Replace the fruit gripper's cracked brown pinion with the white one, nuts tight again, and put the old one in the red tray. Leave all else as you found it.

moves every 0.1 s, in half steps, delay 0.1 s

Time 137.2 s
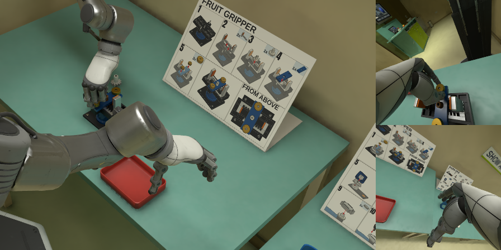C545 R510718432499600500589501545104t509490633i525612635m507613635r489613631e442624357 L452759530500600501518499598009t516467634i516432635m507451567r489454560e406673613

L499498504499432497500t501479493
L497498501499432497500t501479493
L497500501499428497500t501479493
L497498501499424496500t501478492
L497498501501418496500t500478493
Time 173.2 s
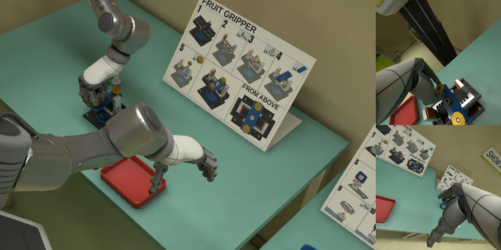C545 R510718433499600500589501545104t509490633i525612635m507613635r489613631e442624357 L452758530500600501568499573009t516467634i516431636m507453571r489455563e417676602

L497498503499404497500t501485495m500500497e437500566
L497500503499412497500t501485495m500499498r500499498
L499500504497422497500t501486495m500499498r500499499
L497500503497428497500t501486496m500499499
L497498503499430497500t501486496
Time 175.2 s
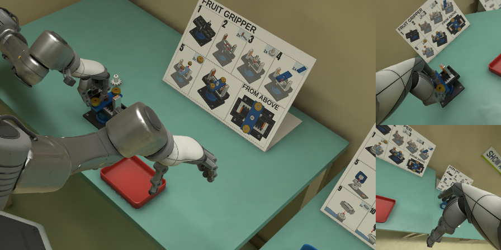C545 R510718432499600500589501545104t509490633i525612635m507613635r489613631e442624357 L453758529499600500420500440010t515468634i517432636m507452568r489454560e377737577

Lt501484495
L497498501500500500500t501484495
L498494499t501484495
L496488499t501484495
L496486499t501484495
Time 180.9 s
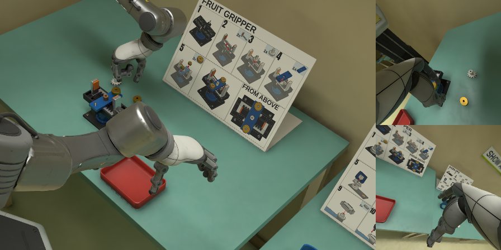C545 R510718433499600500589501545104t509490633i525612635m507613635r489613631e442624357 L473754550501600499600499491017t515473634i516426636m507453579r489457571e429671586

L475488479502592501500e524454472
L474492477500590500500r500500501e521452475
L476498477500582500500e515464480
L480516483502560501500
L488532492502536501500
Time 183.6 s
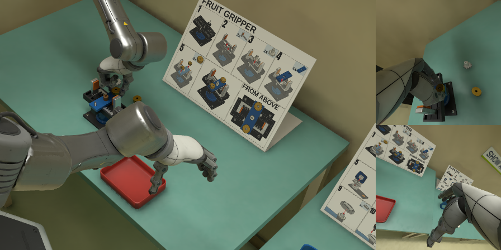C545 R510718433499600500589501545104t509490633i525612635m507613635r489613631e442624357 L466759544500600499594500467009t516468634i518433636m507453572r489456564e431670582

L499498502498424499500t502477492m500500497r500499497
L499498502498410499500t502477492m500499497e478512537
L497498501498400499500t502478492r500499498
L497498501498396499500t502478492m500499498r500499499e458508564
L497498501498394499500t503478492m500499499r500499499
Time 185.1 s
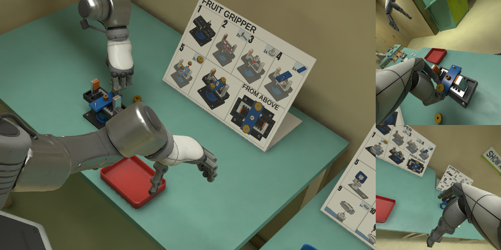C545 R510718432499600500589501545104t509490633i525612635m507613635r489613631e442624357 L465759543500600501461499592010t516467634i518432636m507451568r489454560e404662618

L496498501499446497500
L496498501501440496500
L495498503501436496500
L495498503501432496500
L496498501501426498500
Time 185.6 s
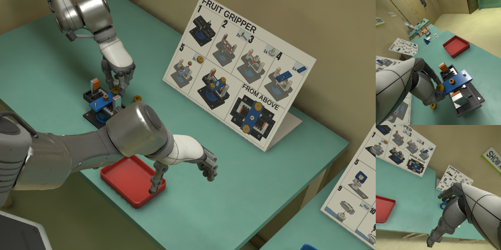C545 R510718433499600500589501545104t509490633i525612635m507613635r489613631e442624357 L465759542499600501418499558010t516467634i518432636m507451568r489454560e388687621

L497498501501416498500
L497498501501408498500
L497498501503400497500e503596432
L497498501504396499500
L498498499504402499500
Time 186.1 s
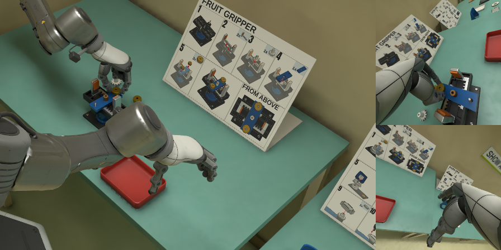C545 R510718432499600500589501545104t509490633i525612635m507613635r489613631e442624357 L466759542499600500403499476010t516468634i518432636m507451568r489454560e384713606

L498498499503416499500e530560413
L496498499503448499500
L496498499504480499500
hold
hold
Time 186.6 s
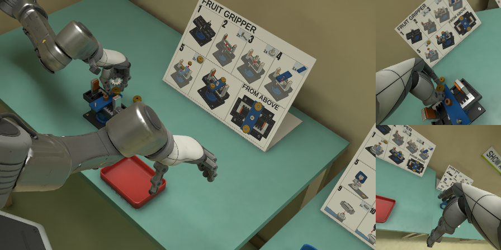C545 R510718433499600500589501545104t509490633i525612635m507613635r489613631e442624357 L466759542499600501421500439010t515468634i518433635m507451568r489454560e388721595

L497498501t504482494i502517494
L497500501500502500500t501494499i500506499
Lt500501500i500499500
L497498501500508500500
L497494501500538500500t500501500
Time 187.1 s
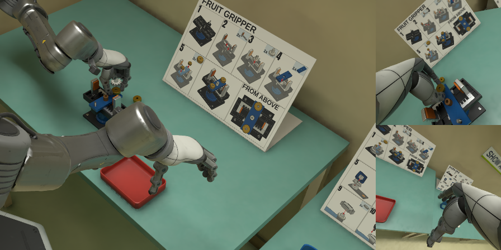C545 R510718432499600500589501545104t509490633i525612635m507613635r489613631e442624357 L466759542499600501419500442013t515470634i518431636m507451568r489454560e388721595

L499490502500572500500i500499500e482444574
L499486504500598500500t500503500i500498500e480416594
L497486501498612499500t499503500i500497500e482400595
L496488499496616501500e494388584
L498492499496614501500t500500499i499498500m500501505r500502504e516376566
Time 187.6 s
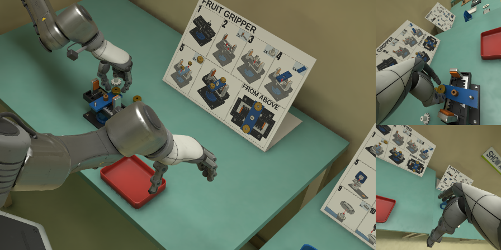C545 R510718433499600500589501545104t509490633i525612635m507613635r489613631e442624357 L466757542499600503403499525018t515473634i518428636m507451568r489454560e385699616

L497494501496604501500t500499500m500502508r500501506
L497496503496592501500t500499500m500502508r500501506
L499496504496580501500m499500506r500501506
L499494504496572501500i499500500m500500502r500501505
L500494506497562501500m500500502e579390464
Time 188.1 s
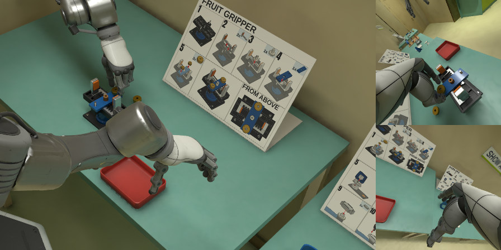C545 R510718433499600500589501545104t509490633i525612635m507613635r489613631e442624357 L465758543501600501453499588016t515472634i517427636m507453577r489456569e400665620

L501494504500558500500m500500502
L496496499500562500500
L494496498499570502500m500499502
L496496499499584502500r500500501
L499496497499598502500e555540440
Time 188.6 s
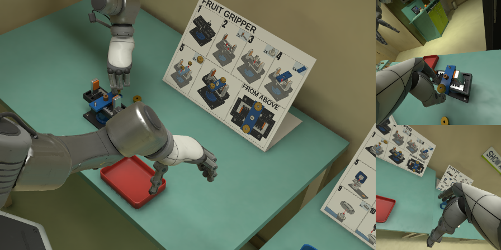C545 R510718433499600500589501545104t509490633i525612635m507613635r489613631e442624357 L465757544502600500513499599017t515472634i516426636m507453580r489456571e409665613

L499496497501610503500
L499496497501616503500e573514412
L499496497501618503500
L498496499501620503500e561502408
L496498501504620501500
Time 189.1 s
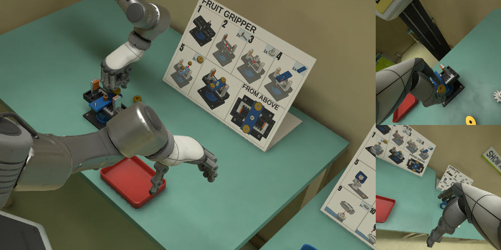C545 R510719432499600500589501545104t509490633i525612635m507613635r489613631e442624357 L466757544501600497593500538017t515472634i516427636m507453580r489456572e425669593

L496498501504620499500e545490424
L498502499504620499500
L498504499502618501500e526486452
L498508499502608501500
L498510499503592499500
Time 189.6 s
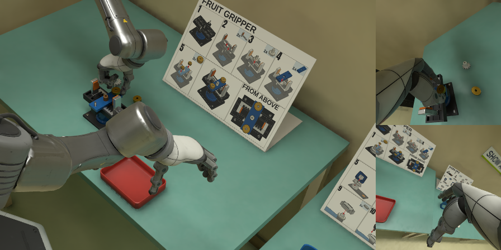C545 R510718432499600500589501545104t509490633i525612635m507613635r489613631e442624357 L467758544499600498578500438017t515472634i516427636m507453580r489456572e433666581

L496506499503556499500
L496502499
hold
hold
Lt500498500i500503500
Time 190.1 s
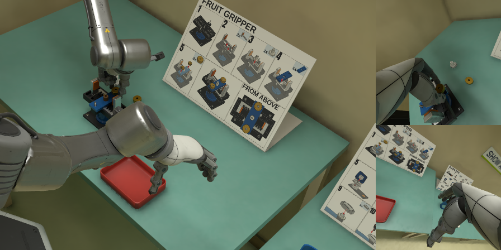C545 R510718433499600500589501545104t509490633i525612635m507613635r489613631e442624357 L467759544499600499561500420017t515472634i516427636m507453580r489456572e433666579

Lt501495500i500506500
L497498501501498498500t501495500i500506500
Lt501495500i501507500
L498498499500496500500t500497499i501505498
L498498499500492500500t501492498i502511497m500500498r500500498
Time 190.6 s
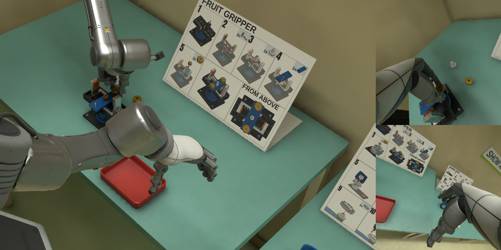C545 R510718433499600500589501545104t509490633i525612635m507613635r489613631e442624357 L467759544499600500562500422011t515469635i517431636m507453580r489456572e433666579

L498498499500464500500t501486496i502516495m500500496r500500497
L498498499500432500500t501484495i502518494e499514497
L497496501498410499500t501484495m500500497r500500497
L497496501498398499500t501484495i503518494m500500497r500500497
L497498501498392499500t501485496m500500497r500500497e481518532
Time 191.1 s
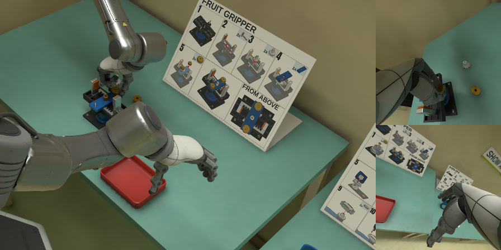C545 R510718432499600500589501545104t509490633i525612635m507613635r489613631e442624357 L466759544500600499596500473010t516468634i516432636m507452575r489456567e431670582

L499496502500392500500t501484496m500500497r500499497
L499496502498392499500t501484496m500500497r500499497e468510555
L499496502498392499500t501484495m500500497r500499497
L499496502498392499500t501484495m500500497r500499497e454502569
L499498502498392499500t501485495m500500497r500499497
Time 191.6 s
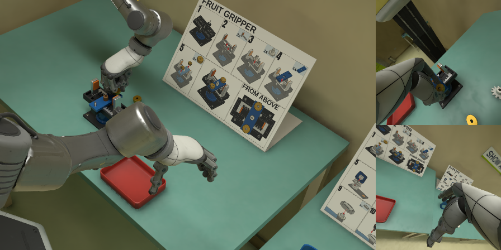C545 R510718433499600500589501545104t509490633i525612635m507613635r489613631e442624357 L465759544500600501576499566010t516467634i516432636m507452570r489455562e422671598

L499496502499396497500t501485495m500499497r500499498e440492575
L499496502497400497500t501485495
L499496502497412497500t501485496e451480555
L499498502499424497500t501484496
L501498503499436497500t501485496
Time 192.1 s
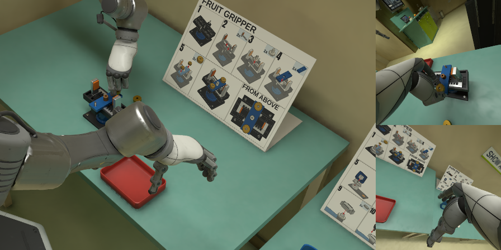C545 R510718433499600500589501545104t509490633i525612635m507613635r489613631e442624357 L465759543500600501501499600010t516468634i517432636m507451568r489454560e409666613

L501498503499442497500t501484496e486466518
L499498504499446497500t501484495
L497498503499446497500t501484495
L496498501499448497500t501484495
L494498500499446497500t501485495
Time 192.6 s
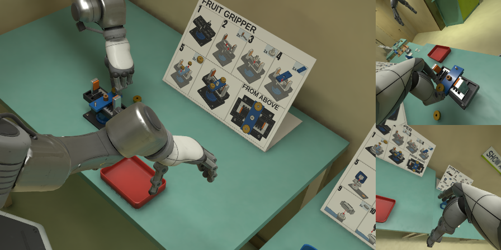C545 R510719432499600500589501545104t509490633i525612635m507613635r489613631e442624357 L465759543500600502452498588010t515468634i517432636m507451568r489454560e403663619

L494496500499440497500t501484496
L496496501499436497500t501484496i503517495
L496496501499432497500t501484496
L496496501501426496500t501484495
L496498501501416496500t501485495
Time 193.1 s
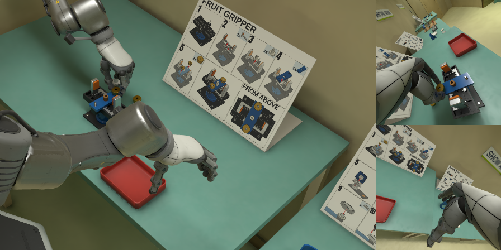C545 R510718433499600500589501545104t509490633i525612635m507613635r489613631e442624357 L465759542499600501411499546010t516467634i517431636m507451568r489454560e386691620

L497498501501408498500t501485495i502519494e483600448
L497498501501400498500t501486496i502518494
L497498501503396499500t501486496e520588418
L497498501503402499500t501485495
L498498499504416499500t501484495
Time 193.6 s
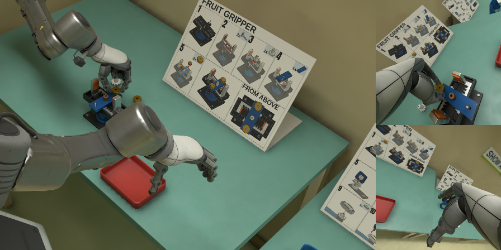C545 R510718432499600500589501545104t509490633i525612635m507613635r489613631e442624357 L466759542500600499408499460010t516468634i517432636m507451568r489454560e386715603

L496498501504448501500t501484495e524532445
L496498501502480501500t501484496
Lt501484496
Lt501484496
Lt501488496i502513496
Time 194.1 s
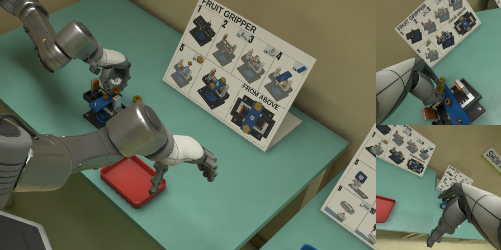C545 R510718433499600500589501545104t509490633i525612635m507613635r489613631e442624357 L466759542499600500420500439010t516468634i517432636m507451567r489454560e388720596

Lt500496499i500504499
Lt500501500i500499500
L498498499500502500500
L497498501500508500500t500501500
L499494502500540500500t500501500i500500499
L499490502500574500500t500503500i500498500e482442574
L497486501500600500500t500504500i500496500e478416594
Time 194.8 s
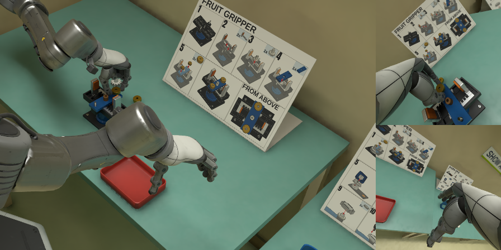C545 R510718432499600500589501545104t509490633i525612635m507613635r489613631e442624357 L466759542499600501410500457014t515471634i517430635m507451568r489454560e387714604

L497486501498614499500i500497500e483398593
L497490501496618501500t500501500i500498500m500501504r500501503e495388580
L497494501496614501500t500499500m500502507r500502506e518376562
L497496501496602501500m499502508r501503507
L496494501496588501500m499500507r500501507
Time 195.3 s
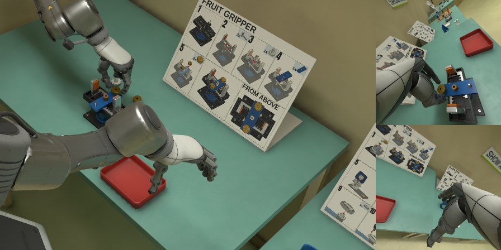C545 R510718433499600500589501545104t509490633i525612635m507613635r489613631e442624357 L465757542500600503416498554017t515473634i517426636m507453573r489456565e389684621

L496494501496576501500m499500505
L497494501496568501500r500500503
L501494504497562501500m500500502
L503494505500558500500m500499502
L498494499500558500500
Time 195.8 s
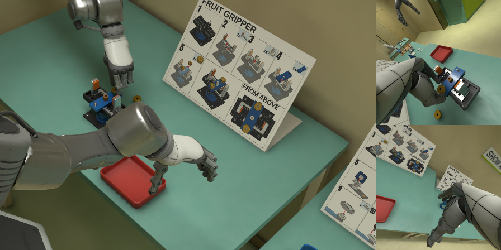C545 R510718432499600500589501545104t509490633i525612635m507613635r489613631e442624357 L465757543502600501466500594017t515472634i517426636m506454579r489457571e407655616

L493496496499566502500
L494496500499582504500e528554467
L496496499501596504500
L499496496501610503500e567536423
L499500496501618503500e571522411
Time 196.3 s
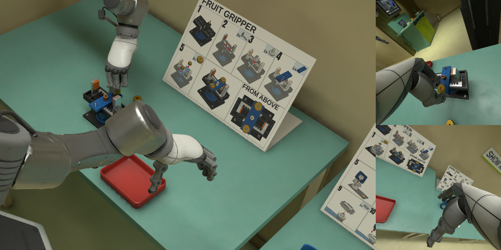C545 R510718433499600500589501545104t509490633i525612635m507613635r489613631e442624357 L465757544502600500538499592017t515472634i517426636m506453580r489457571e416667606

L497498497501620503500
L496498499501620503500e564504405
L496496501502620501500
L496498501502622501500e543490426
L496500501504622499500
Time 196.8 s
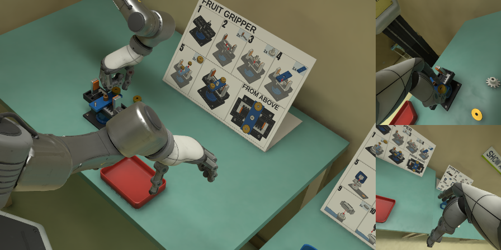C545 R510718432499600500589501545104t509490633i525612635m507613635r489613631e442624357 L466757544501600498600499508017t515472634i517426636m506453580r489457571e430667586

L496502499504620499500e527482450
L496508499502610501500
L498510499502592501500
L496508499503556499500
hold
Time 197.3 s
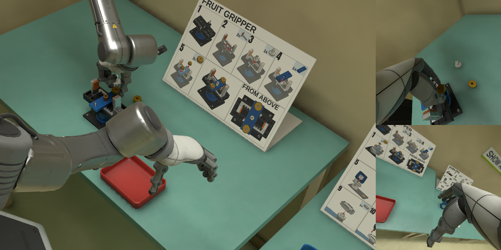C545 R510718432499600500589501545104t509490633i525612635m507613635r489613631e442624357 L467759543499600499564500423017t515472634i517426636m506453580r489457571e433664579

hold
L497498501500500500500
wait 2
Lt500498500i499503500
Lt501495500i500506500
L497500501500498500500t501495500
